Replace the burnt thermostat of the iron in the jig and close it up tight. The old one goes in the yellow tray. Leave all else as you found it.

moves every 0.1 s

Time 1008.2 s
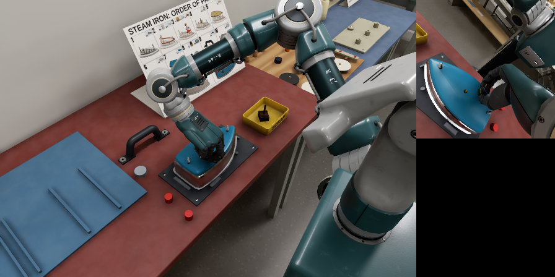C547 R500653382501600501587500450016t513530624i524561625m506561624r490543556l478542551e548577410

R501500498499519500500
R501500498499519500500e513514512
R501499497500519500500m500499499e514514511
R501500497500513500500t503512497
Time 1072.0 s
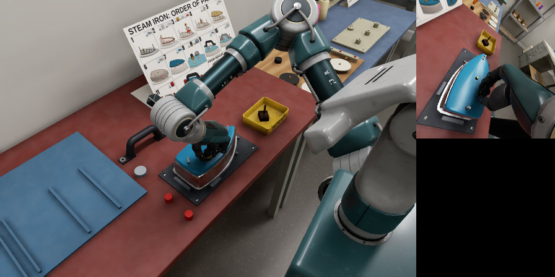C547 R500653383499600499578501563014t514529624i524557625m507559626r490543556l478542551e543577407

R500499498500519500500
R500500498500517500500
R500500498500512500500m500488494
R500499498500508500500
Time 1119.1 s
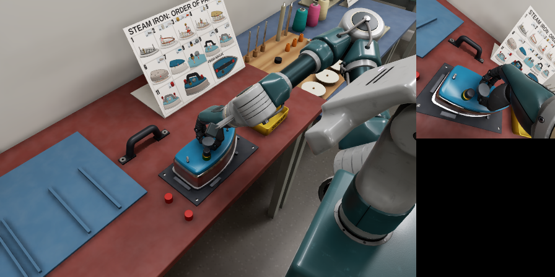C547 R501654393494600502433495574022t516528624i527567626m505564625r490543556l478542550e588592421

hold
R500500499t501516495m501492497
Rt501518494
hold
Ri497489497
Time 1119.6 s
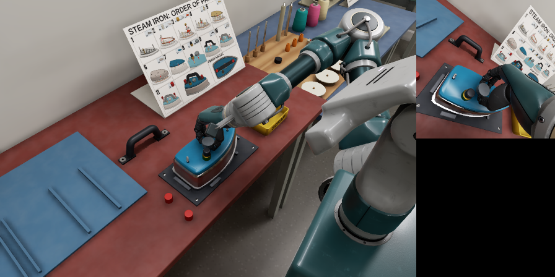C547 R501654393494600501433495574022t517529624i527567626m505564625r490543556l478542550e588592421

R501499498t500517495m501491496
hold
Rt500515496i496490498m500492497
hold
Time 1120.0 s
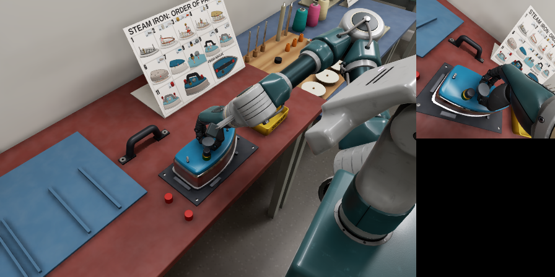C547 R501654393494600501433495574022t517529624i527567626m505564625r490543556l478542550e588592421

R500500498
R500501498
hold
R500500499t501517495i497489497m501492497
Rt501519494i497487496m501491496
hold
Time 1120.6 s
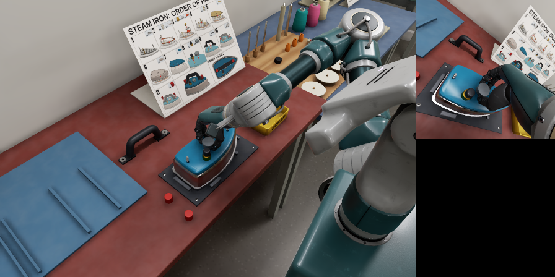C547 R501654393494600501433495574022t517529624i527567626m505564625r490543556l478542550e588592421

Ri497488497
Ri496489497
hold
hold
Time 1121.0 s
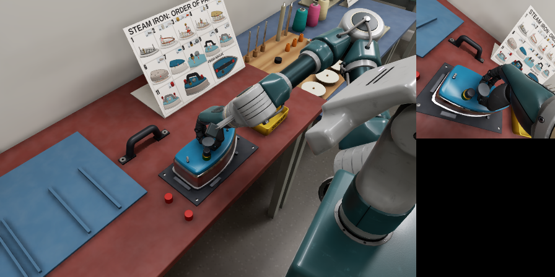C547 R501654393494600501433495574022t517529624i527567626m505563624r490543556l478542550e588592421

R501500498t500509498i499495499m500496499
Rt500499500i501500500m500500501
Ri500501500m500501500
Rt500498500i500501500m500501499
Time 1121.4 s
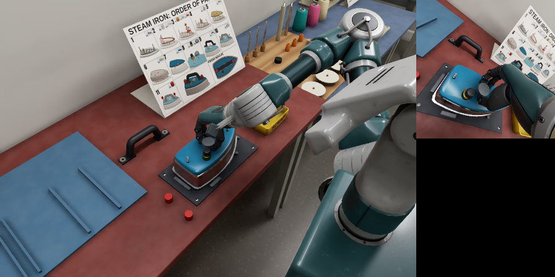C547 R501654393494600501433495574024t517528624i528568627m504565625r490543556l478542550e588592421

Rt500498500i499502500m500502499
Rt500496500i500503500m500503500
Rt499489500i498509498m501510500r500499502l500499501
Rt498488500i497507498r500498506l501498505
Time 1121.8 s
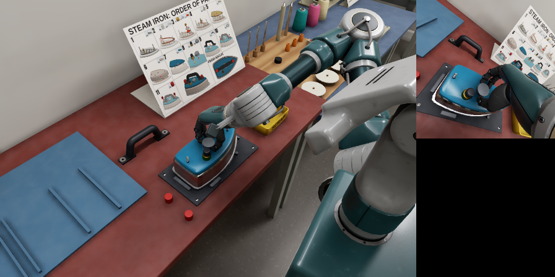C547 R502654393494600501433495574033t517524624i527573626m504570625r490543556l478541551e588592421

Rt497488500i497503499m502506500r500499505l501499504
Rt497492500r500499503l501499506
Rr500498504
Rl501499504
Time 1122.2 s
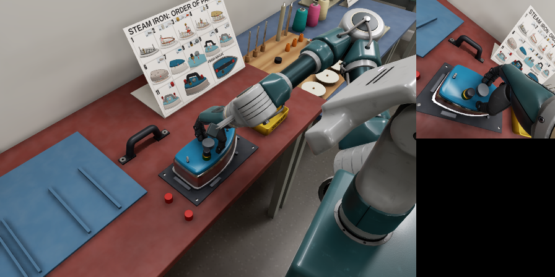C547 R501654393494600501433495574047t515514624i524576625m506576625r490540562l478539557e588592421

R500500499r500499503l500500502
Rt499499500l500500501
R500499498t499500501r500501501
R500498498t499501501r500501501
R499497499501500499500t499502501
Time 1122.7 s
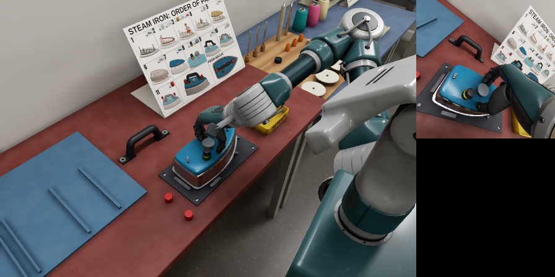C547 R501654393494600501433495574048t514513625i524576625m506576625r490540565l478539559e588592421

R498496499500500498500t501504500
R497494499500500498500
R498493499500500498500t501503499
R498493498499500498500
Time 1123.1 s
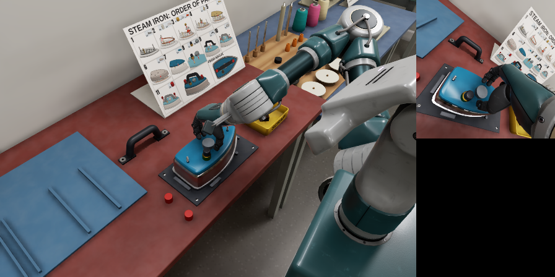C547 R501651393498600501433497574043t515517624i524576625m506576625r490540566l478539559e586590420

R498494498499500498500t500501500
R498495499
R499497499
R499498499
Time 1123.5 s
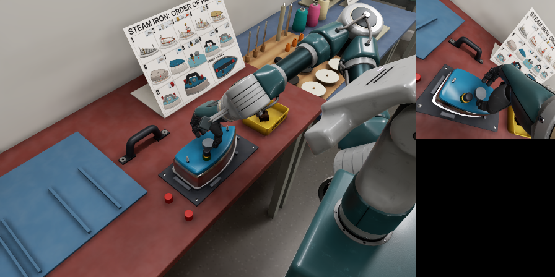C547 R500650393499600500433499574043t515518624i524576625m506576625r490540566l478539559e585589420

hold
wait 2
Rt500505500i499495500m500496500
hold
Rt500505500i500495500m500496500
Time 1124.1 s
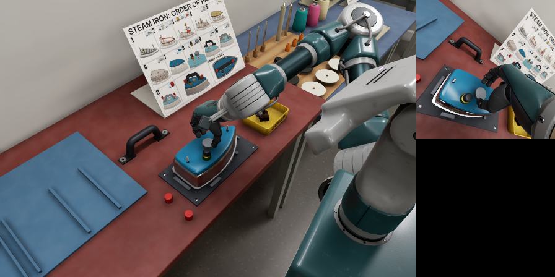C547 R500649393499600500433499574036t515522624i523572625m506573625r490540566l478539559e585589420

Rt500504500i500496500m500496500
Rt500504500i500496500m500496500
Rt500504500i500496500m500496500
Rt500504500i500496500m500496500
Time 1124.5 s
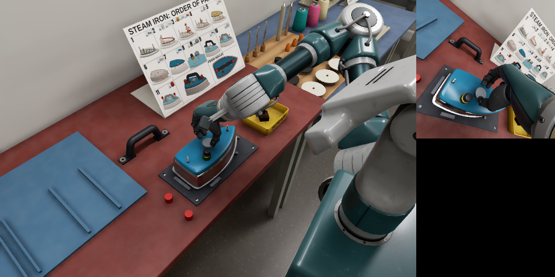C547 R500649393499600500433499574026t515526625i524567625m506568625r490540566l478539559e585589420

Rt500505500i500496500m500496500
Rt500505500i500496500m500496500
Rt500504500i500496500m500496500
Rt500505500i500496500m500496500
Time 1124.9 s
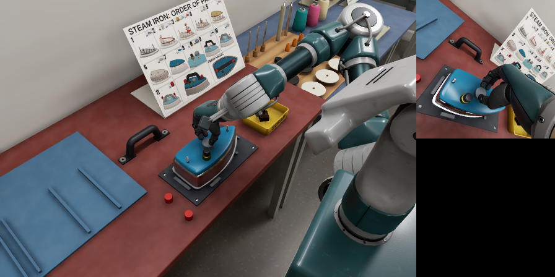C547 R500649393499600500433499574015t515532625i524562625m506563625r490540566l478539559e585589420

Rt500505500i500495500m500496500
Ri500495500m500496500
Rt500501500i500499500m500501500
Rt500507498i499497499m500497499r500500499
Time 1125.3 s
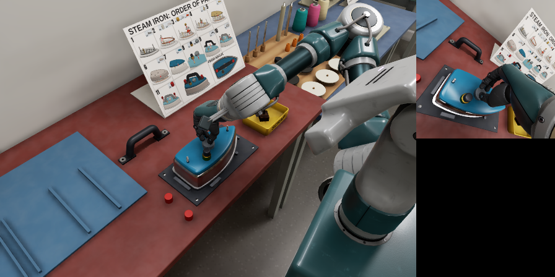C547 R500649393499600500433499574006t515537625i524557625m506559625r490540566l478539559e585589420

Rt500501500i500499500m500498500r500500501
Rt500505498i500498499m500498499r501500500
Rt501511496i499494498m500496498r500500498l500500498
Rt500497501i500501501m500499501r499500500l501500500
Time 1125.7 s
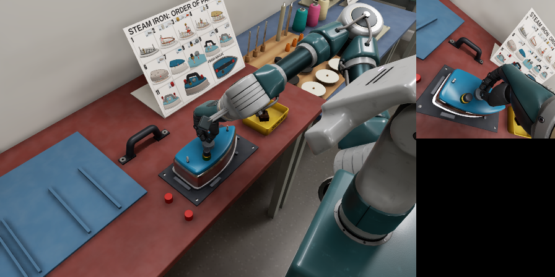C547 R500649393499600500433499574000t515543622i523554624m506556624r490540565l478539559e585589420

R501500499500500499500r500500501l500500501
Rl500500501
R500501499
hold
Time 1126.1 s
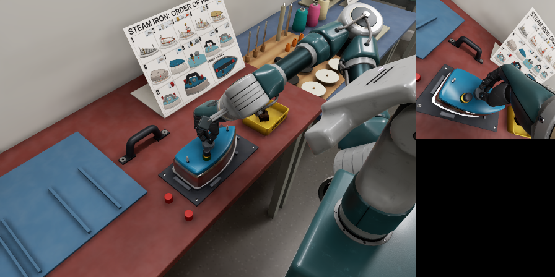C547 R500650393500600500433500574004t515537625i523556626m506556625r490540566l479539559e585589420

R501501499
hold
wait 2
R500500499
R500501498
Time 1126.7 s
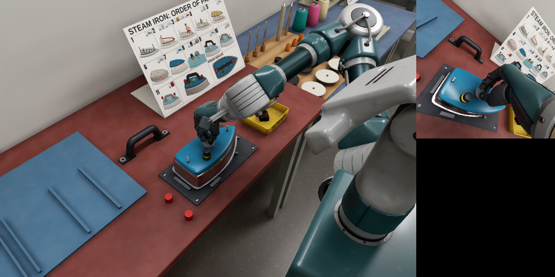C547 R500650393500600500433500574004t515537625i523556626m506556625r490540566l479539559e585589420

hold
R500501498
R500502498
R500500499
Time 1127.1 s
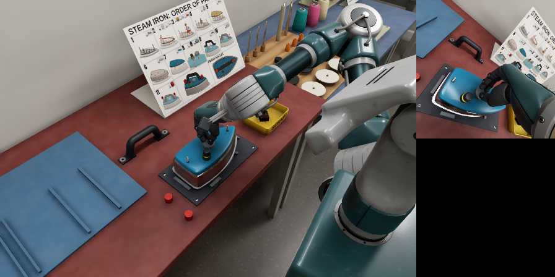C547 R500650393500600500433500574004t515537625i523556626m506556625r490540566l479539559e585589420

Ri501500499
R500500498
hold
hold
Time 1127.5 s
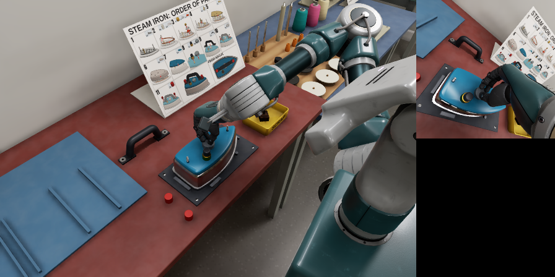C547 R500650393500600500433500574004t515537625i524556625m506556625r490540566l479539559e585589420

hold
hold
R501502499i499500501
R501505499
R501507499t500500499
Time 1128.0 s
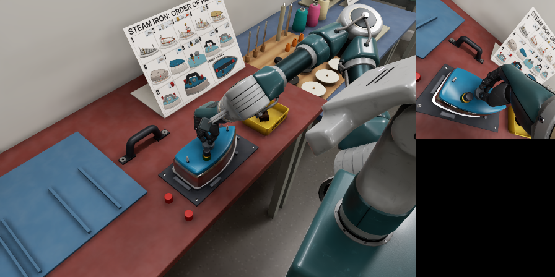C547 R500651393500600501433499574004t515538624i523556626m506556625r490540566l479539559e585589420

R501510499
R501511498
R501512498
R501513498t501501500i501501500m500501500
Ri500499500m500499500
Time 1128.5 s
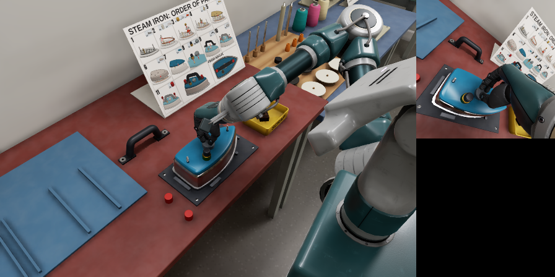C547 R500651393498600501433498574004t514537624i523556625m506556625r490540566l479539559e585590421

Rt501507498i500496498m500497498r500500498l500500498
R501514499t502513496i499493497m500494497r500500497l501500497
Rt502516495i499492497m499493497
Rt503516494i499494498m499494498r500500497l501501497
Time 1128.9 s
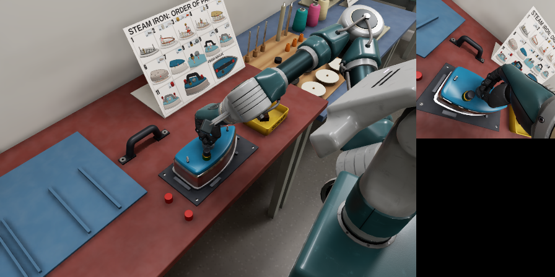C547 R501651392499600500433499574000t514542622i523550623m506551623r491540563l479539557e585590421

R499512502m500496498r500500497
Rt501495502i501506502m501506502r500500502l499500503
R499513502t501494504i501508503r499501504l499500503
Rt502493504i501509503m500505502
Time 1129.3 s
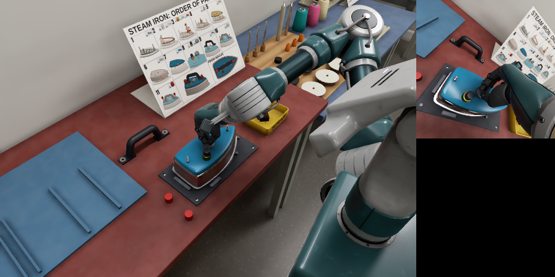C547 R500651392499600500433499574000t514541623i523553624m506555624r490541565l478540558e585590421

Rt502493504i501508503r500500502l500500501
Rt502492503i501506502
Rt502492502
Rt502491502l501499501
R498501500500500500500i501504501
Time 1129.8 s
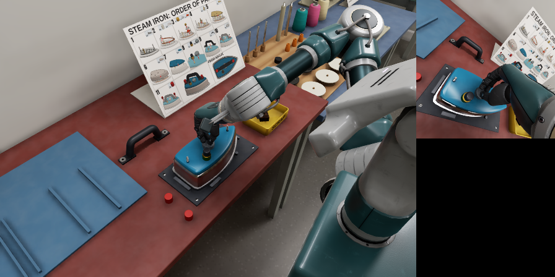C547 R500651393499600500433499574001t514540624i523556626m506556625r490540566l478539559e585590421

R499504500500500499500t503491502
R501508500501500499500t502492501i501502500
R503508499t501498500i500498499
R502504499t500498500i499497499
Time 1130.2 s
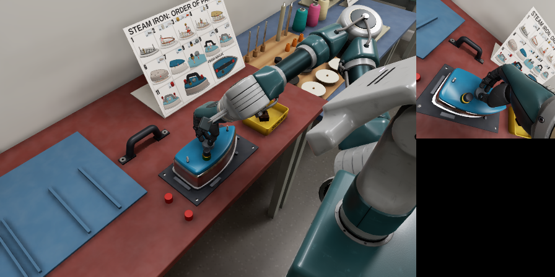C547 R500651393499600500433500574008t517535625i524559626m506556625r490540566l479539560e585590421

R501501499t499498500i499497499
R501498499t499499500
R502497499i499496499
Rt499501500i500499500
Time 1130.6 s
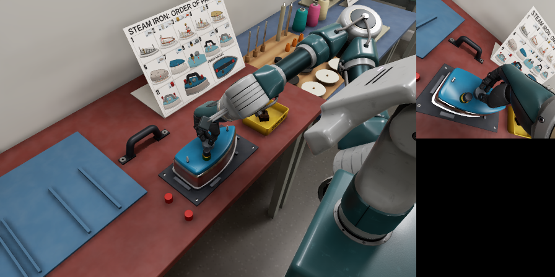C547 R500650393500600500433500574007t516534625i523556625m506556625r490540566l479539560e586590421

Rt499503500
hold
Rt500500499i500503500m500502500
Rt500493499i500509500m500508500
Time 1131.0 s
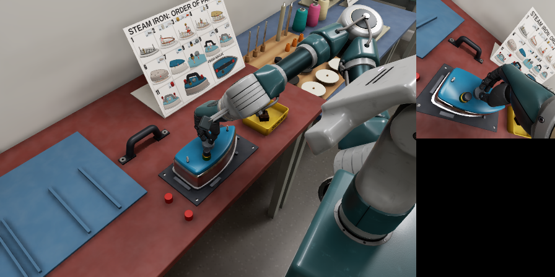C547 R500650393500600500433500574005t515537625i523556625m506557625r490540566l479539560e586590420

Rt500487500i500514500m500513500
Rt500483500i500516500m500516500
Ri500512500m500512500
Rt500493500
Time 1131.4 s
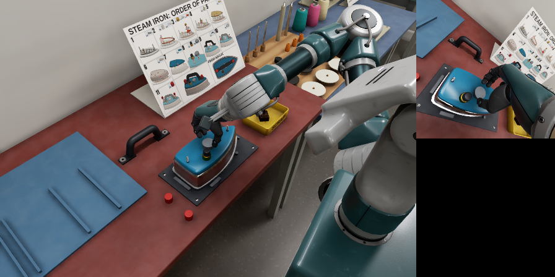C547 R500650393500600500433500574039t515520624i523574625m506574625r490540566l479539560e586590420

hold
hold
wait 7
R499500499
R499501499
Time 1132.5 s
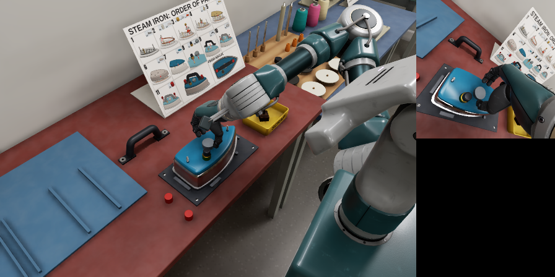C547 R500650394500600500433500574044t515517624i524576625m506576625r490540566l479539560e586590421

R499502499500501499500
R499503499
R499505499500500500500
R500506499
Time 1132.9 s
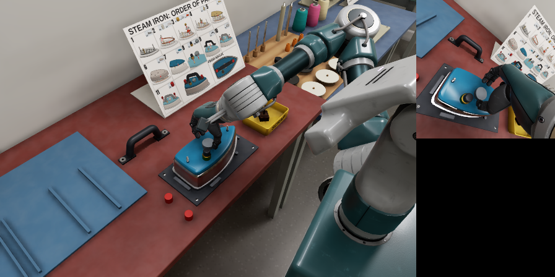C547 R500652394501600500433500574044t515517624i524576625m506576625r490540566l479539560e584590421

R501506499
R500505499
R499504498
hold
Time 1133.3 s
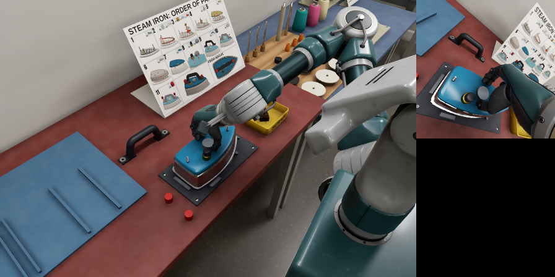C547 R499654394501600500433500575044t515517624i524576625m506576625r490540566l479539560e584591421

R500501498
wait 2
Rt500505500i500496500m500496500
hold
Ri500496500m500495500
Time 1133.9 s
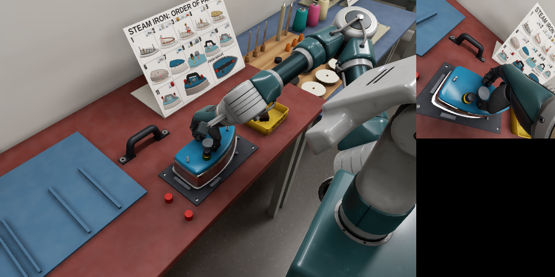C547 R499654394501600500433500574039t515519624i523574625m506573625r490540566l479539560e584591421

Rt500505500i500496500m500495500
Ri500496500m500495500
Rt500505500i500496500m500495500
Rt500501500i500496500m500495500
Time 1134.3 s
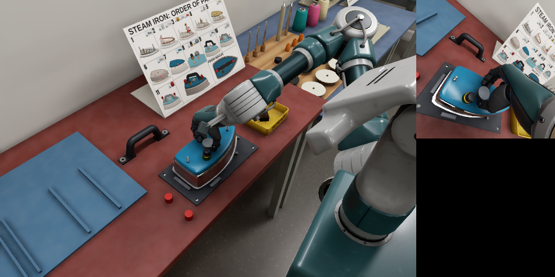C547 R499654393501600500433501574032t514521625i523569625m506567625r490540566l479539560e584591421

Ri500496500m500495500
Ri500496500m500501500
R501501499i500496501
Ri500496501
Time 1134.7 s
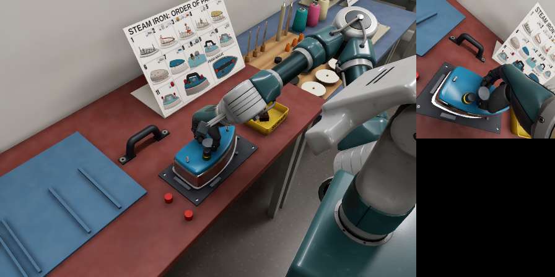C547 R499654394501600500433501574031t515520625i524564626m506566625r490540566l479539560e584591421

Rt501504500i500499500m500499500
Rt501509498i500498498m500496499r500500498l500501499
Rr500500497l500500497
Rt500509498i499496499m500496499
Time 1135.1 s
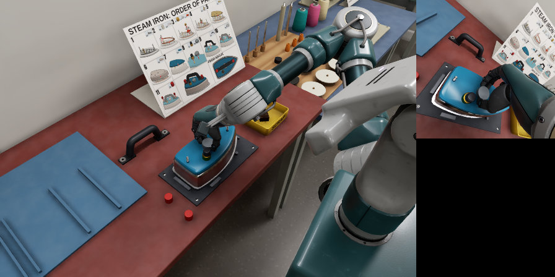C547 R500654394500600500433500574028t515521624i524564625m506565625r490540564l479539558e584591421

R500500499t500508499r500500497l500500497
Rr500500497
Rl501501498
R501499499i500497499m500497499r500501498
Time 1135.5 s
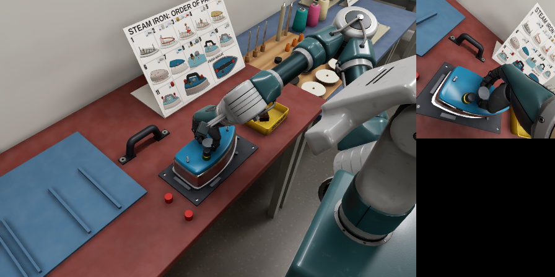C547 R499654394501600500433500574028t515521624i524563625m506565625r491540561l479540555e584591421

hold
Rl500501499
hold
hold
R500498499
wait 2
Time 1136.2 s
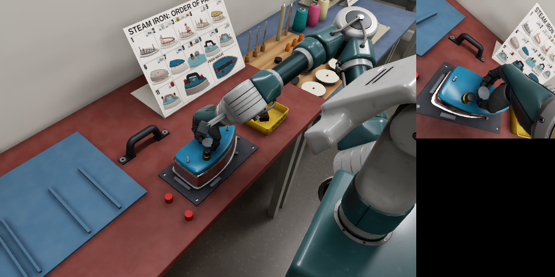C547 R500654394501600500433500574028t515521625i524564625m506565625r491541560l479541554e584591421

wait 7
Rt500505499i499498499m500498499
Rt500501500i500499500m500499500
Rt500499500i500501500m500501500
Rt500499500i500502500m500502500
Rt500498500i500502500m500502500
Rt500497500i500503500m500503500
Rt500494500i500510500m500509500r500500502l500500502
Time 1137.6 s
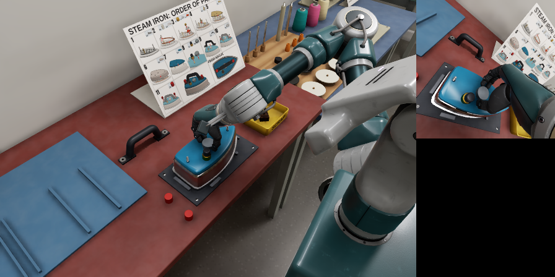C547 R500654394501600500433500574036t515518625i524567625m507569625r491541560l479541554e584591421

Rt500497500r500499503l500499504
Rt500500499i500507500r500498503
Rt500502500r500499503l500499503
hold
hold
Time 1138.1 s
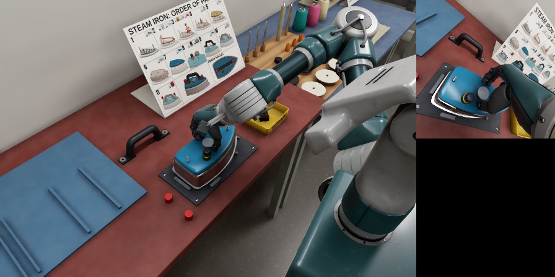C547 R500654394501600500433500574044t515517625i524576625m507576625r491540564l479539559e584591421

R500498499r499500502l500500501
R500493498
R498487499r500501501
R493481501500500501500e502492497
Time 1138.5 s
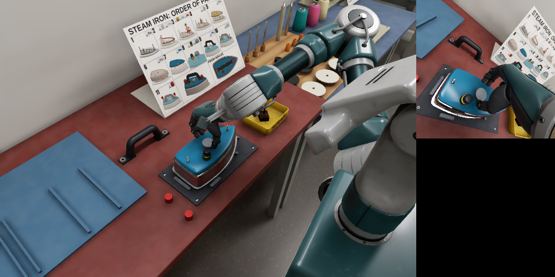C547 R499650394500600500433500575044t515517625i524576625m507576625r490540566l478539559e584590421

R485481505
R474488508500499500500
R465496510500498500500
R463501512
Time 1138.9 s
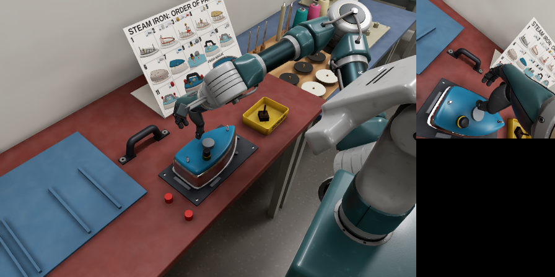C547 R486646398500600500432500573044t515517625i524576625m507576625r490540566l478539559e578586420

R463502512500499501500e474496498
R463502511500498501500
R463501510
R464502509501499500500
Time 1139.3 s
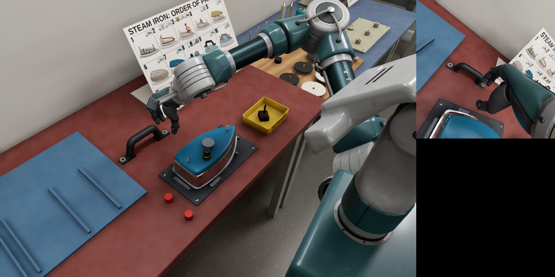C547 R470647403500600499431501572044t515517625i524576625m507576625r490540566l478539559e565585418

R465503509501499500500
R465505510500499501500
R468508509500499501500
R475514507e479506496
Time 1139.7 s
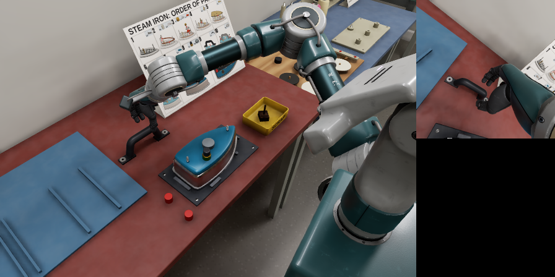C547 R456650408501600499429501571044t515517625i524576625m507576625r490540566l478539559e553587416

R484517504501499501500
R492515502
R497511501
R499505500
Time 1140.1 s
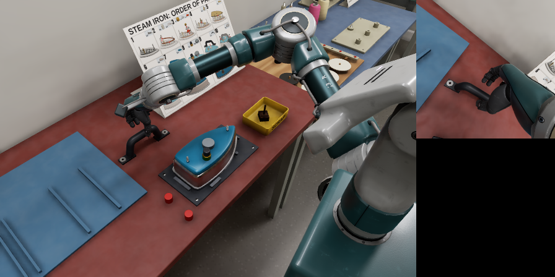C547 R452656409500600500429500570044t515517625i524576625m507576625r490540566l478539559e548589416

hold
R500499498
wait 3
R500501499
R500503499
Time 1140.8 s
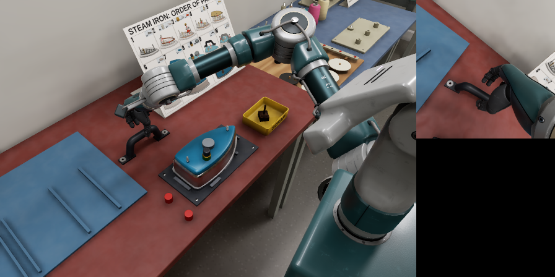C547 R452656409500600500429500570044t515517625i524576625m507576625r490540566l478539559e548590416

R500504499
R500505499
R500505499
R500505499
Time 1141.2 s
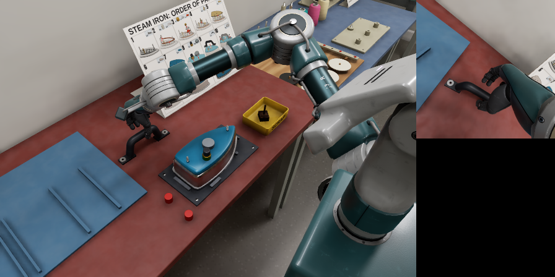C547 R452659410500600500429500570044t515517625i524576625m507576625r490540566l478539559e548591416

R500505499
R500505498
R500505498
R501505499
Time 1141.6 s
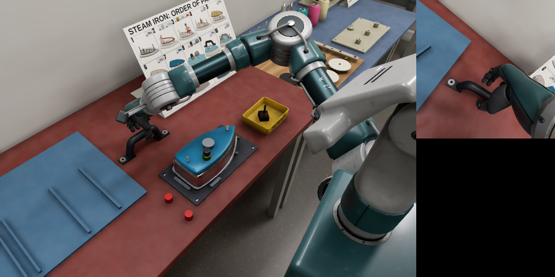C547 R452661409500600500429500570044t515517625i524576625m507576625r490540566l478539559e547592416

R501504499
R501502499
hold
hold
R500500499t500503500i500498500m500498500
